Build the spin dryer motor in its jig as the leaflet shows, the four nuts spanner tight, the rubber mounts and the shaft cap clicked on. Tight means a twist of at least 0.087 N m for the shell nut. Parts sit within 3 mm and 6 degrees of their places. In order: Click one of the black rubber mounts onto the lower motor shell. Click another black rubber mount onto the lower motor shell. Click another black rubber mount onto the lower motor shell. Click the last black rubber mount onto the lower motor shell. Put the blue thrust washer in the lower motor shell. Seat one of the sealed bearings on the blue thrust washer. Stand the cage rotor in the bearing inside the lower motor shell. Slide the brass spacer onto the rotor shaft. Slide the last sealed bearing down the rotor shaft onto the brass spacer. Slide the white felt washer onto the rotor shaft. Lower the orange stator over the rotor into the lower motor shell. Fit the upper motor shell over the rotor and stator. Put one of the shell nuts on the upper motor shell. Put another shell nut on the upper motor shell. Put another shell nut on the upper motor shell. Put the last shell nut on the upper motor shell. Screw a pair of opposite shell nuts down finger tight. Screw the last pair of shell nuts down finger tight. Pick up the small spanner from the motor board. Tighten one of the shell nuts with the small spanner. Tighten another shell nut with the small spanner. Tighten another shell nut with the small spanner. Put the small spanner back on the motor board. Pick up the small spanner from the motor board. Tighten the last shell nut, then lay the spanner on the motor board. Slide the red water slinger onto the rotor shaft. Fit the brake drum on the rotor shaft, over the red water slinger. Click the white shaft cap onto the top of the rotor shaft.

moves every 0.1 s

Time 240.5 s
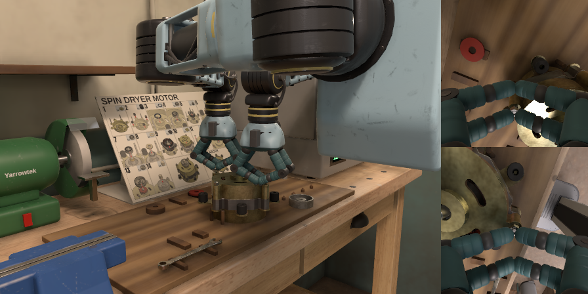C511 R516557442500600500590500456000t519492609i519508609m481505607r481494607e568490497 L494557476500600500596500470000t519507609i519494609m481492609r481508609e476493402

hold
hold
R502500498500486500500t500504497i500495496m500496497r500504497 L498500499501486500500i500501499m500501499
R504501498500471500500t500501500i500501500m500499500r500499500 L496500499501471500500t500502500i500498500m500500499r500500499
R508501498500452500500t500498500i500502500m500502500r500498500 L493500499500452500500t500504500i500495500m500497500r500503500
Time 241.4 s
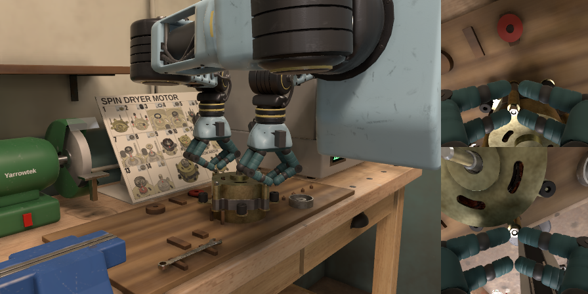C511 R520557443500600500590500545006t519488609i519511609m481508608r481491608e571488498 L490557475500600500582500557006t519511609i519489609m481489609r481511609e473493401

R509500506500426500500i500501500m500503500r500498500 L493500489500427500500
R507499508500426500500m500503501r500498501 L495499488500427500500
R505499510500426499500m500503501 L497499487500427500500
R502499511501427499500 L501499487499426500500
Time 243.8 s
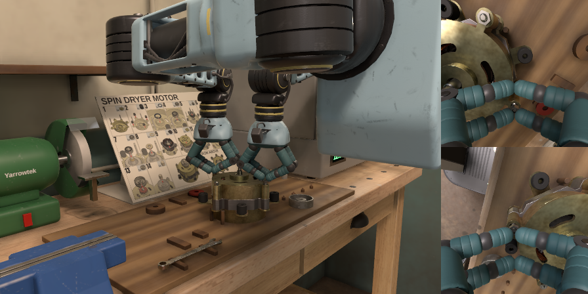C511 R520557451500600500409500542001t519491609i519508608m481507609r481494609e576484499 L491557467500600500404500528000t519507609i519493609m481492610r481509610e467493394

R506500493500548500500t500505497i500494496m500495495r500505495e502500501 L493501502500550500500i500501498
R507500492501561500500e501501501 L492500505500561500500t500498499i500503498m500504497r500496497
R506500490501568500500t500505497i500493496e498504500 L492500507501568500500t500496497i500506496m500508494r500492494
R504500488500571500500m500494496r500506496e494504498 L494500508501571500500t500496497i500506495
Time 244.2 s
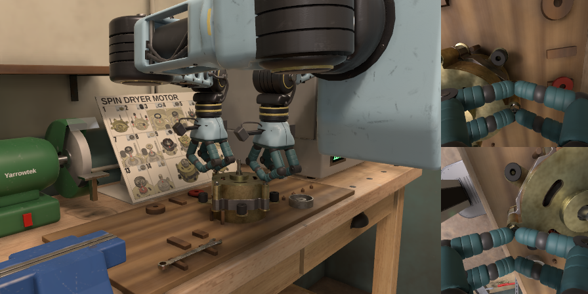C511 R523557449500600500459500591000t519492609i519508608m481506608r481494608e577485499 L489557469501600500446501584000t519506608i519494608m481492609r481509609e467493395

R502500487500572500500t500506497i500492495 L496500510501572500500t500499500i500501499m500503498r500497498
R500501487500572501500t500506496i500491494m500493495r500507495 L499500510501572501500t500500501i500499500m500502498
R497501487500572501500 L501500511501572500500t500501500
R495501488500572500500t500507495i500490492m500492494r500508494 L504500510501572500500
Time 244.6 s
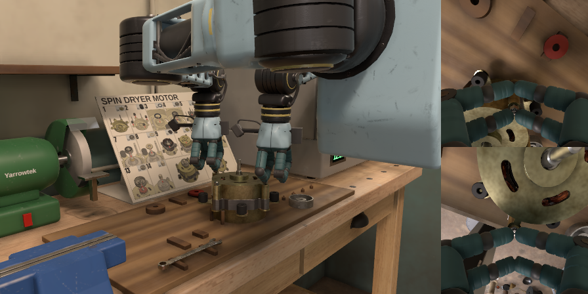C511 R523557445500600501542500591000t519492609i519508609m481506608r481495608e574486499 L488557472501600499529500596000t519507608i519492608m481492609r481508609e471493398

R493501489500572500500e487505496 L506500509501572500500
R491501491499572500500 L508500508501572500500t500497498i500505497m500506496r500494496
R490501493500571501500 L509500506501572500500t500495496i500508494m500510493r500491493
R489501496500571501500 L511500504501572500500t500494496i500508494m500511492r500490493
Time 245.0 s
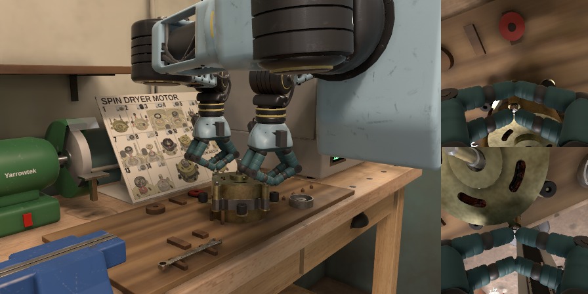C511 R520557442500600500596500527000t519492609i519509609m481506608r481495607e571488498 L491557475500600499592500540000t519506607i519494607m481491609r481508609e474493401

R489501498500569500500 L511500502501569500500t500498499i500503498m500507496r500494496
R490501499499558500500 L510500500501557500500t500501501i500499501m500503499r500498499
R493500500500543500500 L508500500501543500500i500498501
R496500499500525501500 L505500499501525500500t500501500i500499500m500503498
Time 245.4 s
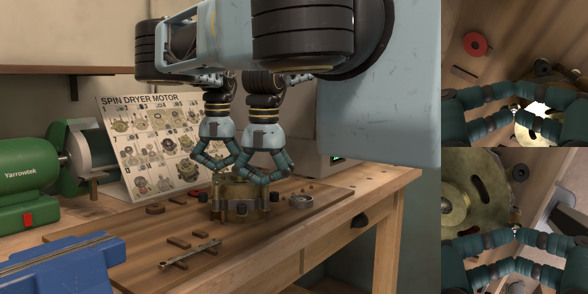C511 R517557442500600500593500463000t519492609i519509609m481506608r481495607e569491497 L494557476500600500597500476000t519507608i519493608m481491609r481508609e475493402

hold
Lt500498498i500504497m500507496r500495496
R500500498500500500500 Lt500495496i500508494m500510493r500491493
Lt500494496i500509494m500511492r500490492
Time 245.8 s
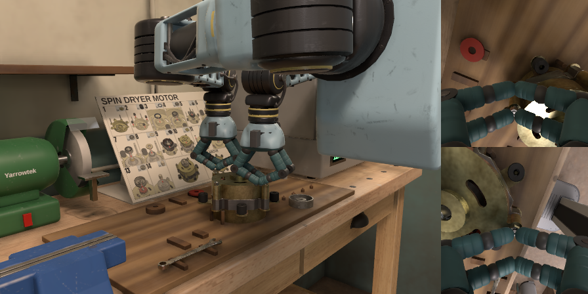C511 R516557443500600500590500457000t519492609i519509609m481506608r481495607e568491497 L494557476500600500596500470000t519506607i519494607m481491609r481508609e475493402

R500501498500497500500t500505497i500492495m500494496r500506496 L500500499500497499500t500497498i500505497m500509494r500492494
R502501497500486500500t500502499i500497498m500498499r500502499 L498500499500486500500t500500499i500501499m500506496r500495496
R504501497500471500500t500499500i500501500m500501500r500499500e500494500 L496500499500471500500t500504501i500496501m500501498r500500498
R508501497500452500500t500496500i500504500m500503500r500497500e503494501 L493500498500452500500t500507502i500493502m500497500r500503500
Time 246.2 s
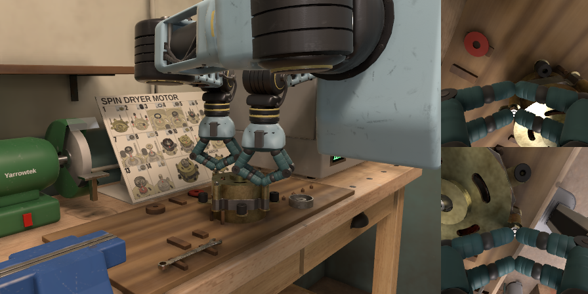C511 R517557442500600500597500476001t519492609i519509608m481507608r481493608e569490497 L493557476500600500600500490000t519508607i519493607m481491609r481508608e475493402

R510500498500438500500m500503499r500497499e505493502 L490500497500438500500i500493502r500504500
R512500500500430500500 L489500495500430500500m500497500r500504501
R512499503500427499500m500502500r500498500 L490499493500427500500i500498501
R510499506500427499500i500499500m500502501r500498501 L492499491500427500500m500499500
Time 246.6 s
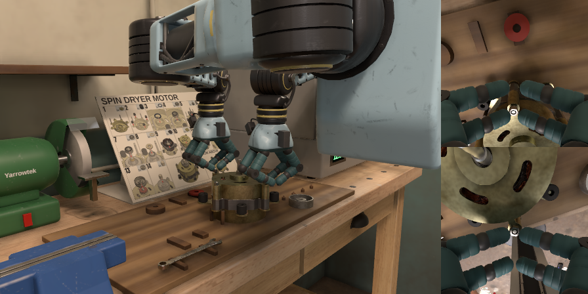C511 R521557443500600500584500555008t519488609i519512609m481509608r481491608e571488498 L490557475500600500575500566010t519513609i519487609m481488609r481512609e473493400

R509500507500427499500i500499500m500502501r500498501 L493499489500427500500
R506500509500427500500m500502501r500498501 L495500488500427500500t500499500
R505499509500426500500 L497499487499426500500i500501500
R502499510500426500500e508491502 L500499487499426500500
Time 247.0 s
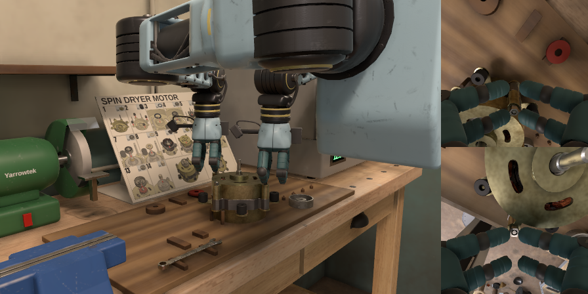C511 R523557446500600500511500599007t519488609i519511609m481511609r481489608e575487499 L488557471500600500497500600009t519512609i519487609m481488609r481512609e470493397

R500500510500426500500 L503499487499426500500
R497500511500427500500 L506500488500427500500
R494500509500427500500 L507500489500427500500
R492499508501427500500 L509500491500427499500
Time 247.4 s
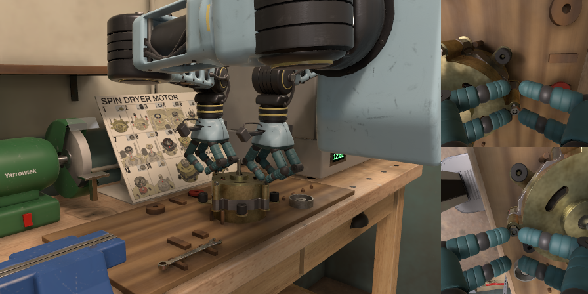C511 R522558450500600500431500572007t519488609i519511609m481512609r481489609e577485500 L490557468500600500421499562008t519512609i519488609m481488609r481512609e467492395

R491499506501431500500 L510499493500430499500
R493499503501451500500 L508500495500451499500
R497500501500474500500 L505499497499474500500
R499500499500491500500
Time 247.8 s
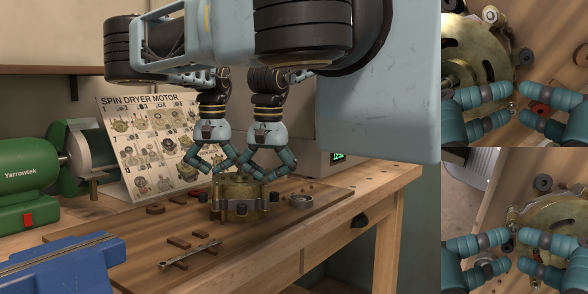C511 R520557452499600500404499527007t519488609i519511609m481510608r481489609e577484500 L491557467501600500401501512005t519512609i519491608m481488609r481512609e466493394

Rm500502501 Li500496501
hold
R499499496501500499500t500505500i500495500m500496501r500504500 L501500497501501500500t500495500i500503501m500505500r500495500
R499499496501502499500 L501500497501504500500i500504501
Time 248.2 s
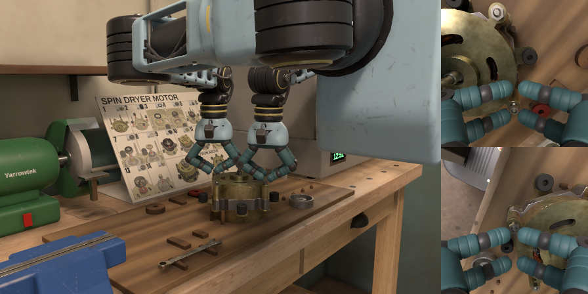C511 R520558452499600500404499527003t519490609i519510609m481509609r481490609e577484500 L492557467501600499401501511002t519510609i519492609m481490609r481510609e467493395

R500499496501506499500t500505500m500495500r500505500 L500499497501508500500t500495500m500505500r500495500
R501500496500513499500t500499500i500501500m500496500r500505500 L499500497501514501500t500496500i500503500m500505500r500501500
R503501497500520500500t500501499i500498499m500498499r500501499e501499500 L498500499501521501500t500499499i500501499m500501499r500498499
R505501495500535500500t500504497i500494496m500495495r500504496 L495500500501535501500i500502498m500502498r500497498
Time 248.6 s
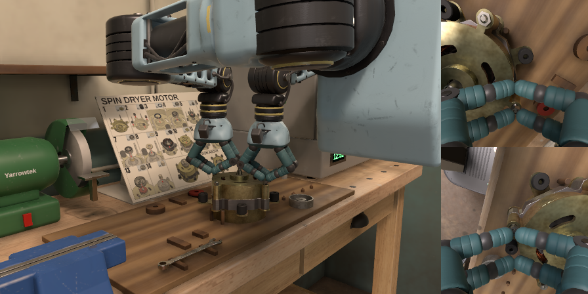C511 R520557451500600500409500542001t519491609i519508609m481506610r481493609e576484499 L491557467500600500404500528000t519507609i519494610m481493609r481510609e467493394

R506500494501548500500t500507496i500490494m500491492r500508493 L493500502500549500500m500501498
R507500491500561500500t500507495i500490493m500491492r500509493 L492500505500562500500
R506500489500568500500 L493500507500568500500
R505501488500572500500i500490492e494504498 L495500509501571500500
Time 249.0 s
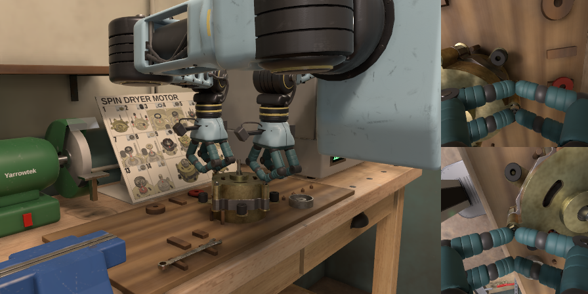C511 R523557449500600500458500591000t519492609i519508609m481505608r481494607e577485499 L489557469501600499446501584000t519507609i519494609m481492609r481509609e467493395

R502501487500572500500m500492494e492502498 L496500509501572500500
R500501487500572500500 L499500510501573500500
R497501487500572500500 L501500510501572500500
R495500488500573500500 L503500510501572500500
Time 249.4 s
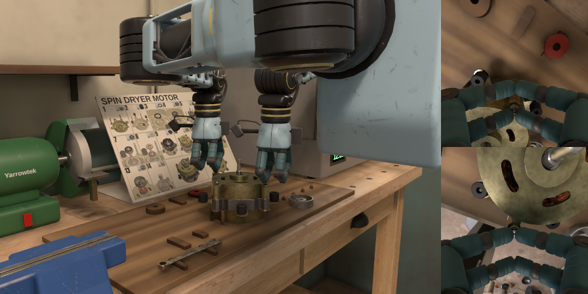C511 R523557445500600500542500591000t519492609i519508609m481505608r481494607e574486499 L488557472501600499529500596000t519507609i519494609m481491609r481508609e471493398

R493500489500573500500 L505500509501572500500
R491500491500573501500 L508500508501572500500
R489501493500572501500 L509500507501572500500
R488501495500572501500e490506496 L511500504501572500500
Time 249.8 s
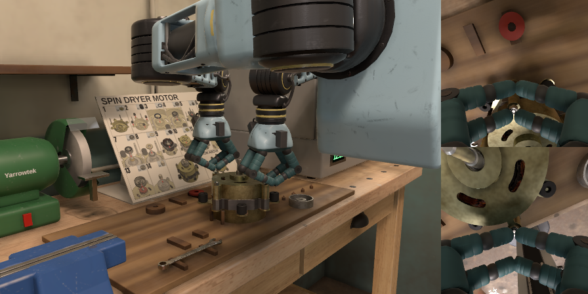C511 R520557442500600501596500527000t519492609i519508609m481505608r481494607e570489497 L491557475501600499591500540000t519507609i519494609m481491609r481508609e474493401

R488500497500569501500e492505497 L511500502501569500500
R490500499500557501500e495504498 L510500500501558500500
R493500500500542500500e497503499 L508500499501543500500
R496500499500524500500e497500499 L505500498501525500500
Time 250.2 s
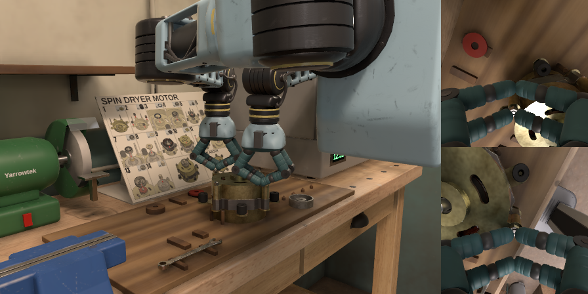C511 R517557442500600500593500463000t519492609i519508609m481505608r481494607e568490497 L494557476500600500597500476000t519507609i519494609m481491609r481508609e475493402

R498500499500511500500e498500499
hold
hold
hold
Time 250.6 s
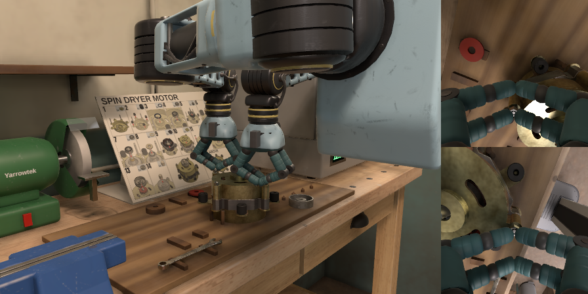C511 R517557442500600500590500457000t519492609i519508609m481505608r481494607e568490496 L494557476500600500595500470000t519507609i519494609m481491609r481508609e475493402

R502500498500486500500t500505497i500492495m500494496r500506496 L498500499500486500500
R504500497500471500500t500502499i500497499m500498499r500502499 L496500499500470500500t500501500i500500499m500502499r500500499
R508500497500451500500t500499500i500501500m500501500r500499500 L493500499500451500500t500503500i500496500m500499500r500502500
R510500498500438500500t500496500i500503500m500503500r500497500 L491500497500438500500t500504500i500494500m500498500r500504500
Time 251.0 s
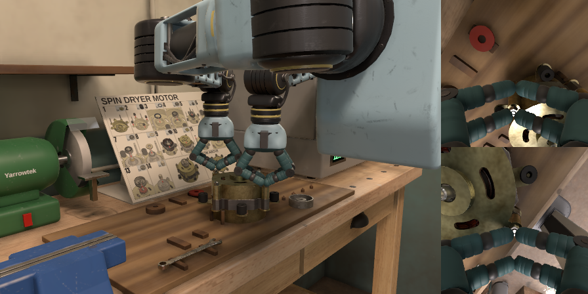C511 R518557442500600500600500493001t519492609i519509609m481506609r481493608e569490497 L492557476500600500600500507001t519509609i519492609m481490609r481508608e475493402

R511501500500430500500i500504500m500503499 L490500495500430500500m500497500r500504501
R511500503500427499500t500498500i500503500r500498499 L490500493500427500500
R510500505500427499500 L491500491500427500500
R509499507500427499500m500502500r500498500 L492499489500427500500
